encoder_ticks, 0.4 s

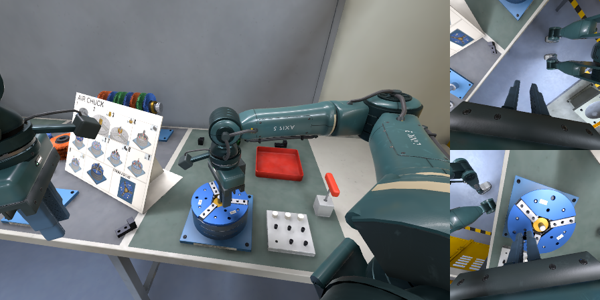R joints 92 65 -95 121 -92 86 -20, 384 -269 120, 0 -1 -100, 97 -26 0, 8. L joints 123 19 -106 101 -60 81 -31, 399 30 259, 0 0 -100, -96 27 0, 22. Torso joints 421. Base. Head -37 34. Camera 100 -53 517, 66 -50 -57, -60 -80 0
3089,2792,963,3421,1005,3032,1823,8,3450,2267,839,3197,1365,2968,1698,22,421,0,0,2048,1626,2440

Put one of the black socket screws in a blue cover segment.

3083,2795,961,3420,1002,3023,1819,0,3449,2267,839,3196,1365,2968,1698,22,421,0,0,2048,1626,2440
